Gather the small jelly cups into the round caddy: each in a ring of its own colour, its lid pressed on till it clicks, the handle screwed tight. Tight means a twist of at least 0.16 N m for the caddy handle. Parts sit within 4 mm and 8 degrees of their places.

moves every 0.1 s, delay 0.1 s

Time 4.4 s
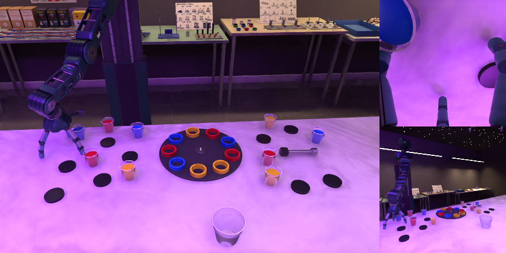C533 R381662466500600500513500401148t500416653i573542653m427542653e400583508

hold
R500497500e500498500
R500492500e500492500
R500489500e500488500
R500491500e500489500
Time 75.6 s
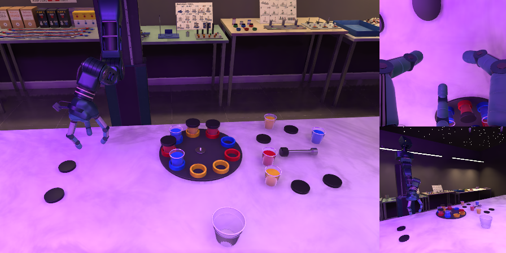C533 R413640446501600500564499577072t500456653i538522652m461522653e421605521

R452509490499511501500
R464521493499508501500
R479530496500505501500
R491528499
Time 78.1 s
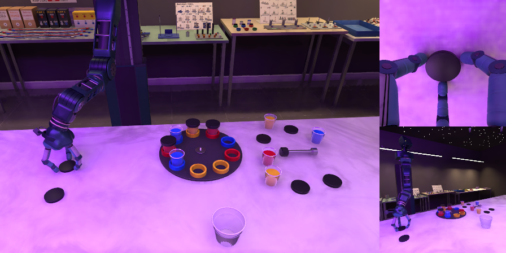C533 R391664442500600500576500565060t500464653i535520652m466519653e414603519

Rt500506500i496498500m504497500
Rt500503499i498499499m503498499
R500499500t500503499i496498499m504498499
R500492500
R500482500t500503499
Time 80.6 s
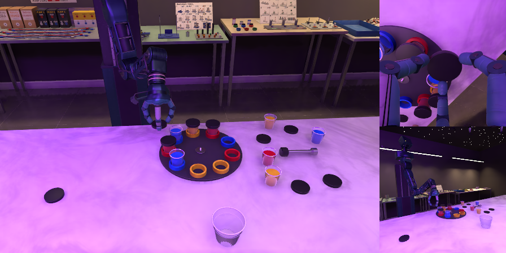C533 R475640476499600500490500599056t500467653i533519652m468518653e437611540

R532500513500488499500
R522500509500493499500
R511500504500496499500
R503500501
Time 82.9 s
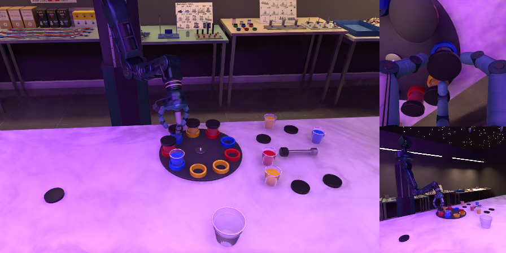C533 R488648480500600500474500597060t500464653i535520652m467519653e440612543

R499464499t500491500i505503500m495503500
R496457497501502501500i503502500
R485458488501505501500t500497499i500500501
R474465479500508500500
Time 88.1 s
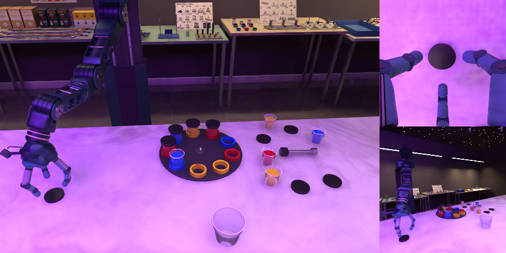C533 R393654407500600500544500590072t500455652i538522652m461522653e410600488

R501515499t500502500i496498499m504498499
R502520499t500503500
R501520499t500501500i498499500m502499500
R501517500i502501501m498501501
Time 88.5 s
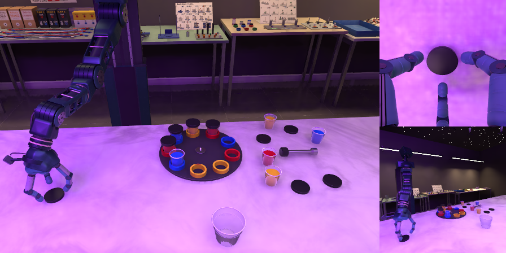C533 R393661407500600500544500590066t500457652i535520652m465520652e410599488

R500511500
R500506500
hold
R500502500
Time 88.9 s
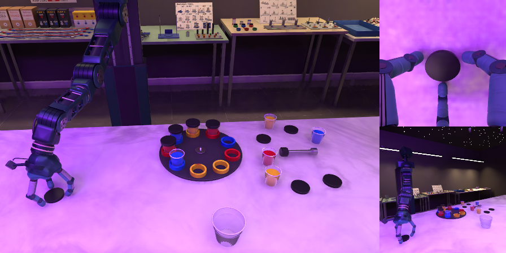C533 R393664407500600500544500590069t500457652i537521652m463521653e410598488

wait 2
Rt500502500i498499500m502499500
Rt500504500i496498500m504497500
R500501500
Rt500504500i496497500m504497500
Rt500504500i496497500m505497500
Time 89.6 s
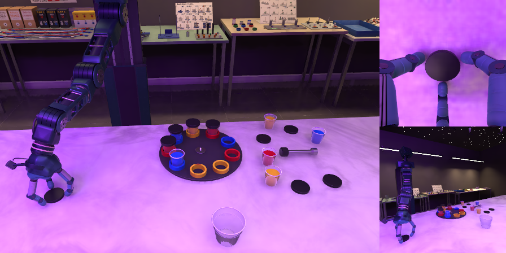C533 R393664407500600500544500590064t500460652i535520652m465520653e410598488

Rt500504500i496497500
Rt500504500i496497500m505497500
Rt500501500i498499499m502499499
R500500500t500502500i496498499m504498499
R500493500
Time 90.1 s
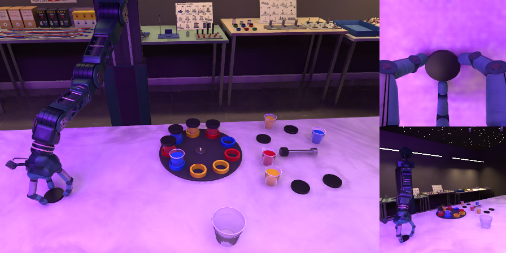C533 R393664407500600500544500590057t500464652i532518653m468518653e410598488

R500483500
R500469500t500502499
R502460501
R512456504500499500500
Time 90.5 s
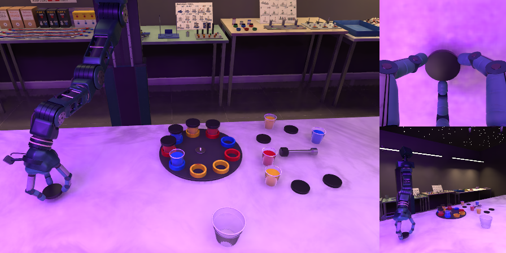C533 R393657407500600500544500590056t500463653i531518652m469518653e410600488

R524459508500498500500
R538474513501497500500
R548489517501496500500
R552497518501496500500
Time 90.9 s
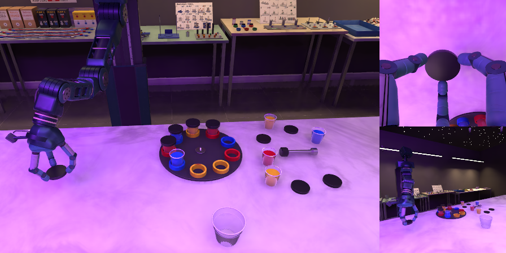C533 R403641410500600499542501591056t500463652i531518652m469518653e415603490

R552500518501496500500
R552500518501495500500
R551501519501495500500
R551501519500495500500
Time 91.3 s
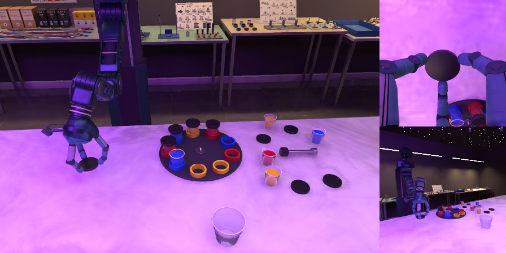C533 R428640419499600500535501594056t500463652i531518652m469518653e429611496

R552500518500494500500
R552500518501494499500
R551500518501494499500
R551500518500494500500
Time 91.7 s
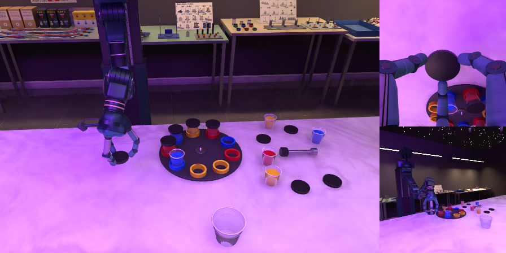C533 R447640426500600500528501596056t500463652i531518652m469518653e437614499

R551500518500494500500
R551500518501494500500
R551500518501494499500
R547500517500495499500
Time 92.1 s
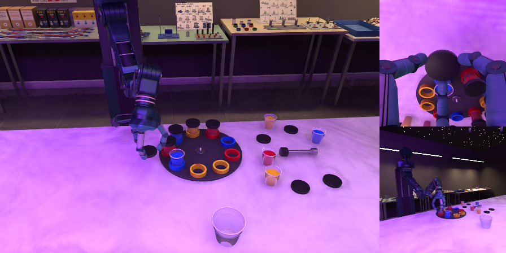C533 R470640434499600500519500598056t500463652i531518652m469518653e449614504

R541500515500495500500
R532500511500496500500
R522500508
R511500504500499499500
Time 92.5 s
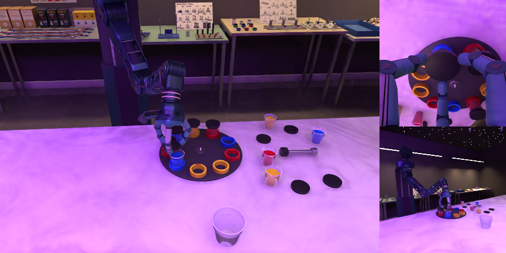C533 R489640441500600500511500599056t500463652i531518652m469518653e458612507

hold
hold
hold
R500507500
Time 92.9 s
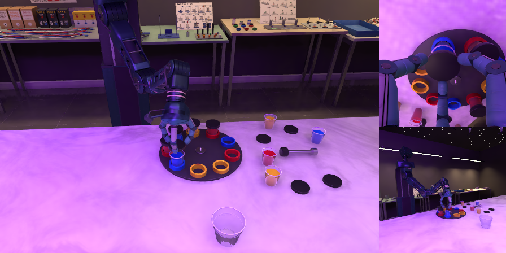C533 R490640441500600500511500599056t500463652i531518652m469518653e459612508

R500513501
R499517501
R500518500
R500515500
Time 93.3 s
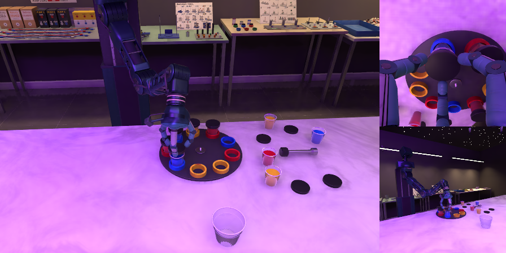C533 R490646442500600500511500599056t500463652i531518652m469518653e458615509

R500510500
hold
Ri498498499m502497499
hold
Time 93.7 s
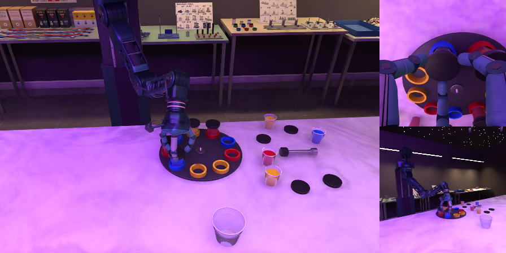C533 R490649442500600500511500599056t500463652i532518652m469518652e457615510

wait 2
Ri498498500m502498500
R500500500t500501500i499499500m501499500
R500499500t500499500i501500500m499500500
R500498500t500498500i501501500m499501500
R500497500t500498500i502501500m498501500
R500496500t500497500i502501500m498501500
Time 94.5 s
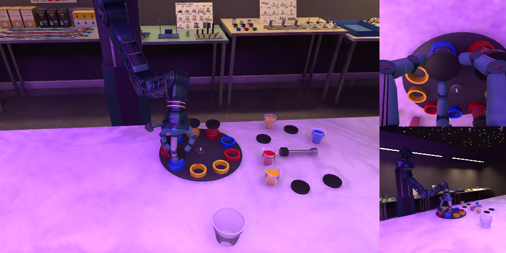C533 R490649442500600500511500599059t500462652i533519652m468519653e457615510

Rt500498500i502501500m497501500
hold
hold
hold
R500498500
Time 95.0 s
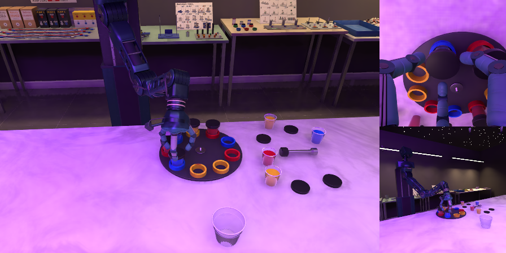C533 R490648442500600500511500599064t500460652i535520652m465520653e457615510

R500492500e501493500
R500485500e501485500
R500479500e501479500
R499474501e501477499
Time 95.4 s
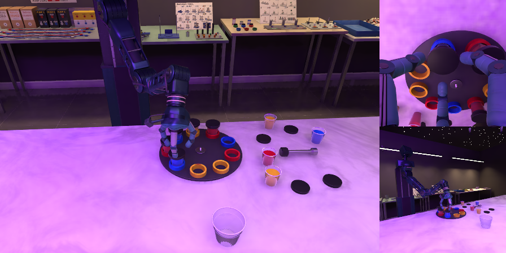C533 R490642442500600500511500599064t500460652i535520652m465520653e458610509

R499473500e501476499
R500475500e501476499
R500479500e501477500
R500478500e501478500
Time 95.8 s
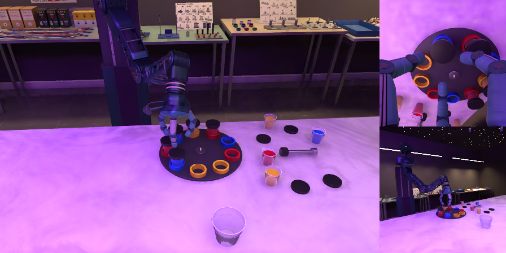C533 R490632442500600500511500599064t500460652i535520652m465520653e458602509

R500480500e500479500
R500480500e500479500
R500480500e500479500
R500481500e500480500
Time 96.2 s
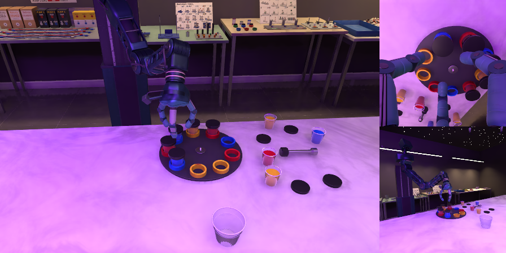C533 R490623442500600500511500599064t500460652i535520652m465520653e458593509

R500487500e500483501
hold
hold
hold
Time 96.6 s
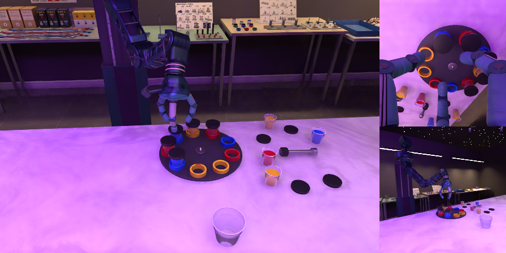C533 R490619442500600500511500599064t500460652i535520652m465520653e457586510

hold
hold
R500506500t500503500i497498500m503498500
R500513500t500508500i492496500m508495500
R499520500t500511500i490494500m511494500
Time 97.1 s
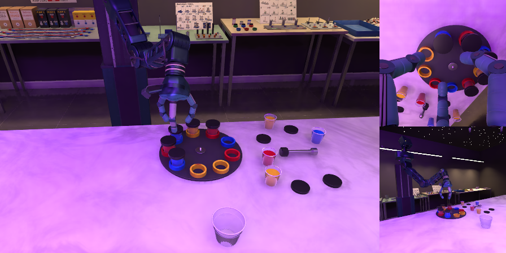C533 R490620442500600500511500599063t500460652i534520652m465520653e457586510

R499524500t500511500i490494500m511494500
R500527500t500502500i499499499m502499499
R500528500t500509497i488493495m512493495
R500529500t500502500i498499500m502499500
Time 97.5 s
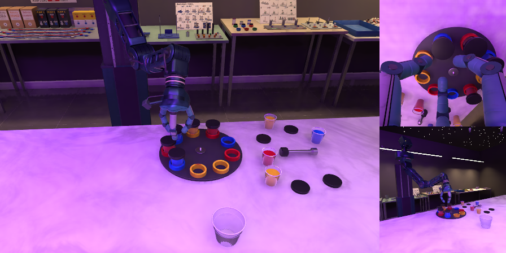C533 R490630442500600500511500599039t500472652i524514652m476514653e456589512

R500529500t500503501i498499501m502499501
R500525500m498501502
R499520500t500512495i485491493m516491492
R499511500500500501500t500502500i499500500m501500500
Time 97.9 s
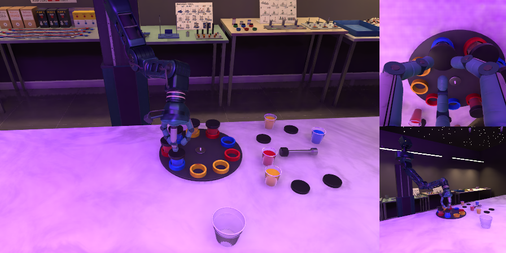C533 R490643442500600500511500599032t500476652i521512652m480512652e455591513

Rt500507498i493496497m508496497
Rt500495503i507504504m492504504
hold
R500501500
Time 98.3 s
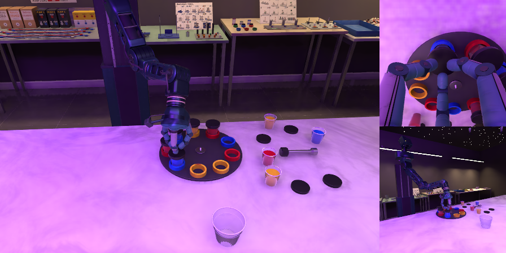C533 R490645442499600500511500599018t500482651i515509650m486508650e455591513

R500504500
R500508500
R500512500
R500515500
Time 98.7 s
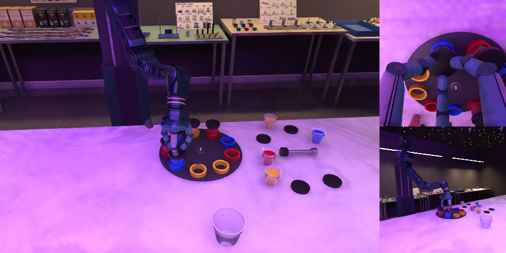C533 R490646442499600500511500599029t500477653i520511653m480511652e455591513

R500517501
R500520501501500500500
R500520500t500499500
R500518500
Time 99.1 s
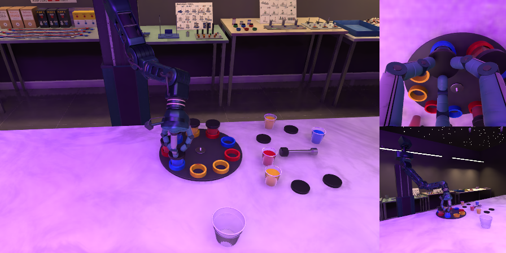C533 R490647441500600498511502599030t500477652i520512651m480512652e455590513

R500507500t500501500
R499495501t500505498i494497498m506497498
R496488508t500511496i488493494m513493494
R492483518t500498501i501501501m499501501
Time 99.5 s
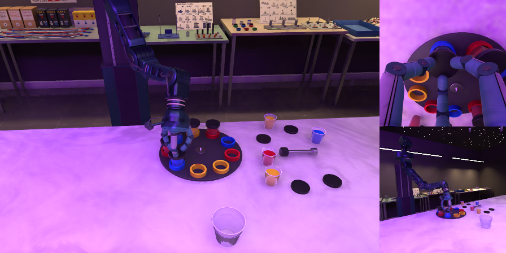C533 R490646442499600500511500599023t500480651i517510651m483510651e454593514

R486488533500499500500
R482495541
R484503536500499500500
R489509525
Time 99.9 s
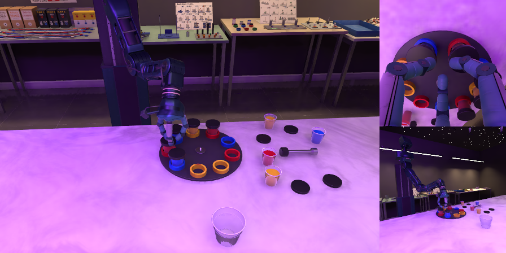C533 R484642456500600499510501600029t500477652i520511652m481511652e448603526

R494511513
R498511504
R500511500
R500513500
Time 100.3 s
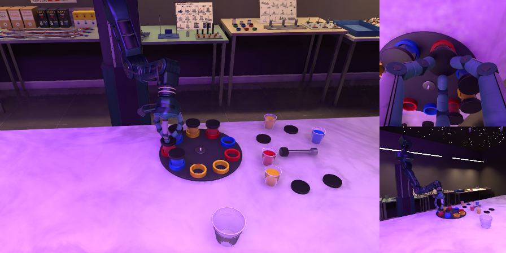C533 R482647461500600500509500600030t500477652i520512653m480511652e445605530

R499514501
R499517501
hold
R500514500
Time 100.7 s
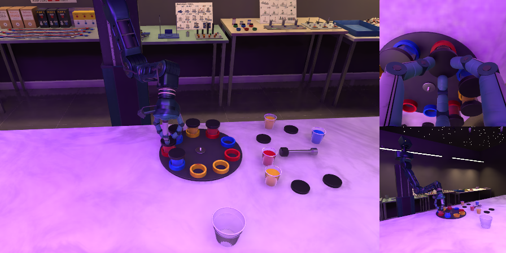C533 R482647461501600498509502600030t500477652i520512652m480512652e445605530

R500505500502499501500
R500495502t500504498i495497498m505497498
R502488509501498500500t500509497i491495496m510494496
R505484519500497500500t500499501i501501501m499501501
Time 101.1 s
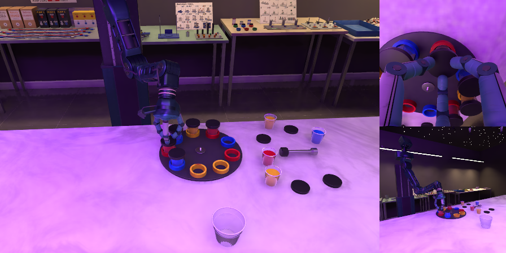C533 R482646461500600500508500600025t500479651i518510651m482510651e445606530

R508489533500494500500t500496502
R511496541500492500500
R511504537500492500500
R509508527500494500500
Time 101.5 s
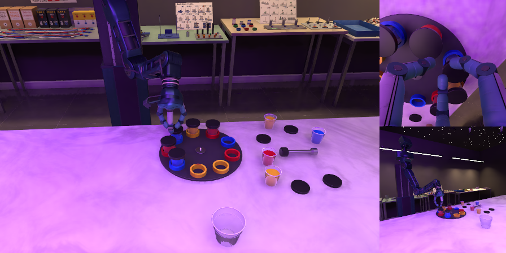C533 R486643475500600499499501600029t500477653i520511653m480511653e444610539

R505510514501497500500
R501510504
R500511500
R500512500
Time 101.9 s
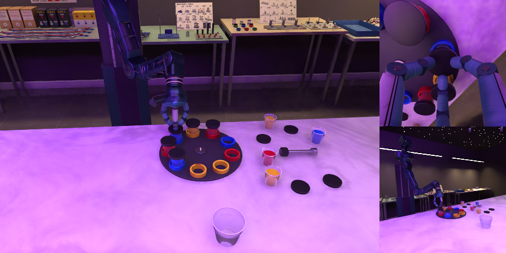C533 R488646481500600500495500600030t500477653i520512653m480512653e442611542

R499512500
R500515500
hold
R500513500
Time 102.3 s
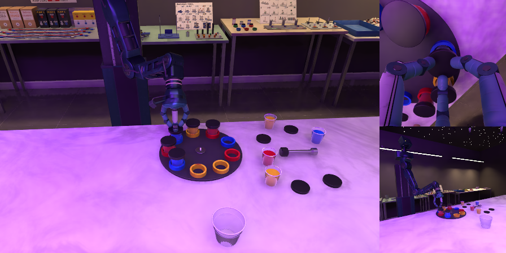C533 R488647481501600499495501600030t500477652i520512652m480512652e442611542

R500504500
R501495501501499501500
R508488505501497501500
R516484511500495500500
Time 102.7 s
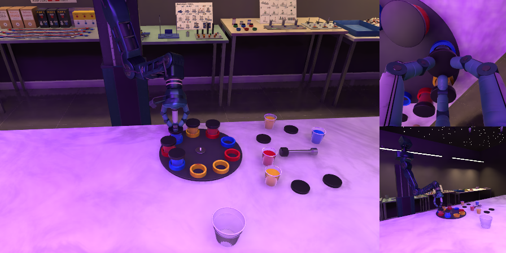C533 R488646481500600500494500600030t500477653i520512653m480512653e443611542

R526489519500492500500
R533496524500489500500
R532504522500490500500
R525509516500493500500
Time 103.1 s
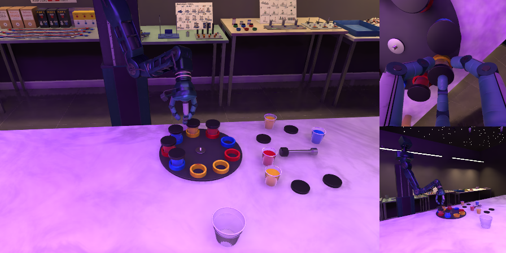C533 R498642488499600500483500598031t500477653i521512653m480512653e447610543

R513510508
R503509502500499499500
R499511500
R499512500
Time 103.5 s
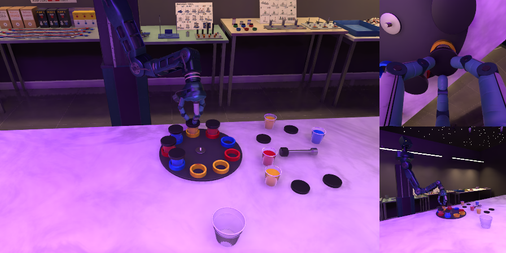C533 R505646492499600500476500597031t500477653i521512653m480512653e449609544

R499513500
R499516500
hold
R500514500
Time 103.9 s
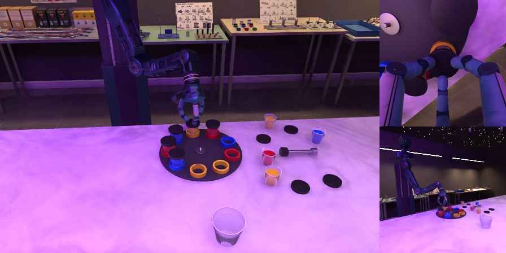C533 R505647492501600499476501597031t500477652i521512652m480512652e448609545

R500505500i499499501
R499495500
R500489500
R500486500
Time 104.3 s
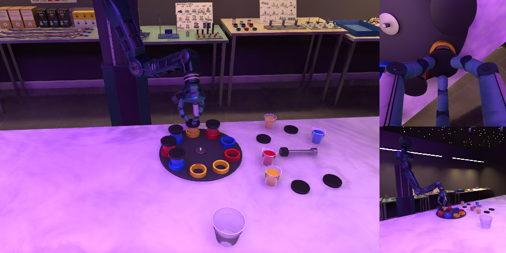C533 R505647492500600500476500597030t500477653i520512653m480512653e449610545

R499490501
hold
hold
hold
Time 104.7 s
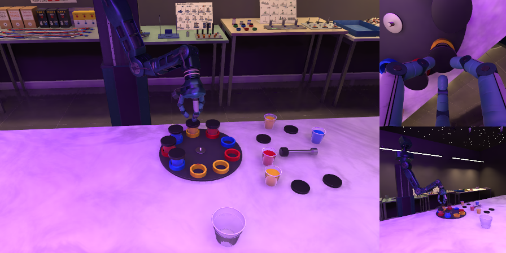C533 R505643492500600500476500597030t500477653i520511653m480512653e450609544

hold
hold
R511499500500498500500
R524498498500496500500
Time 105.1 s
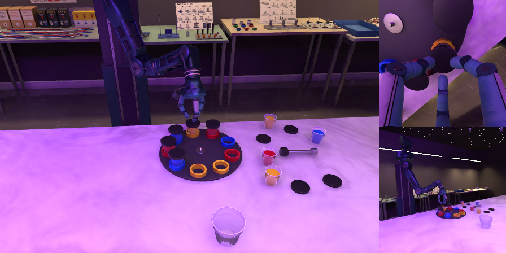C533 R505643492500600500476500597030t500477653i520511653m480512653e450609544

R535499496500495500500
R540501495500495500500
R536505496500496499500
R527508498500497499500
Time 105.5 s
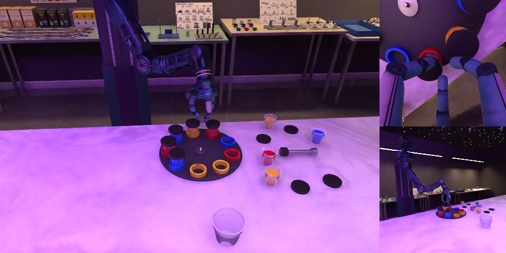C533 R520643490499600500469500595030t500477653i520511653m480512653e461602539

R513509500i501500500
R503509500
R499511500
R500513499
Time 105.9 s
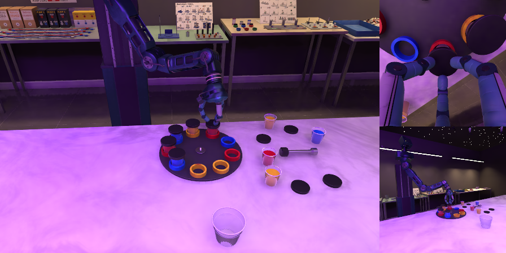C533 R525647490500600500467500595030t500477653i520512653m480512653e463601539

R499516500
R499519500
R499519500
R499517499
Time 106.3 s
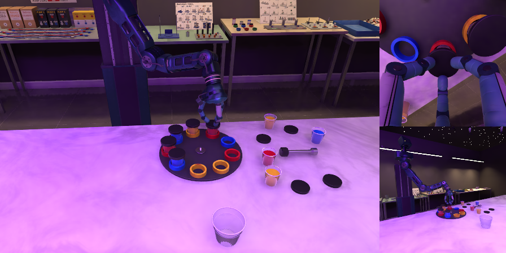C533 R526647490501600499467502594030t500477652i520512652m480512652e463601539

R499507499
R499496500
R499490500
R499486500
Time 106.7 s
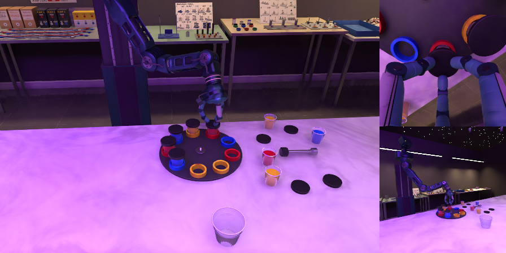C533 R526646490500600500467500595031t500477653i520512653m479512653e463601539

R498489501
hold
hold
hold
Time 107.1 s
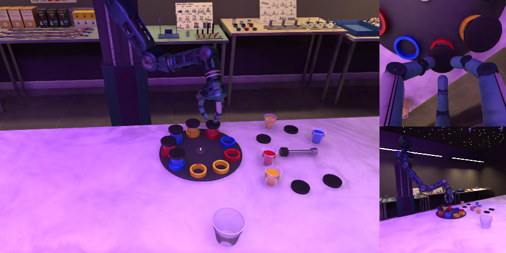C533 R525643491500600500467500595031t500477653i520512653m480512653e464601539

hold
hold
R496490500t500495500i504502500m496502500
R490482500500501500500t500489500i509505500m491505500
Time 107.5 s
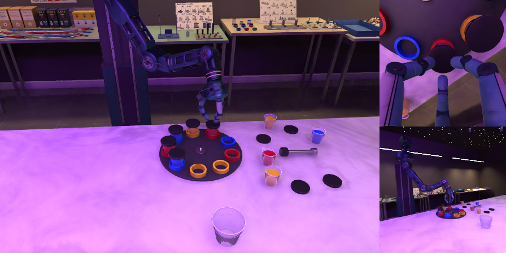C533 R525643490500600500467500595031t500477653i521512653m479512653e464601539

R477484500500503500500t500485500i513508500m487508500
R463490499500504500500t500483500i515509500m485509500
R453495499501505501500t500487500i512507500m488507500
R449498499501507501500
